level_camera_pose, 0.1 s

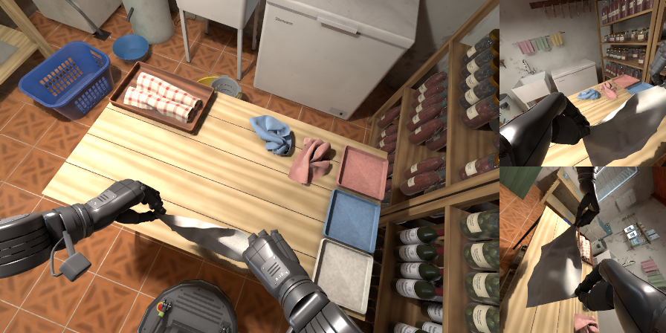R 76 520 22, 13 96 25, -71 -9 70, 0, tips 10 44 123, 21 46 124, 4 54 125, -12 50 121, -27 49 109. L -145 528 106, 47 88 -4, -43 19 -89, 0, tips 14 -40 125, 19 -49 125, 5 -47 125, -13 -47 122, -27 -49 110. Base. Camera 858, 9 92 38, 100 -9 0
R519630256513596525429491570000t500500500i500500500m500500500r500500500l500500500 L464632277547588496457519411000t500500500i500500500m500500500r500500500l500500500 B500500500

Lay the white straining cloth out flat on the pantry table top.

R519631255508597522433489574000t506510497i499496498m500498499 L463632276544590499458520412000t503474489i500512495m500507497r500499500
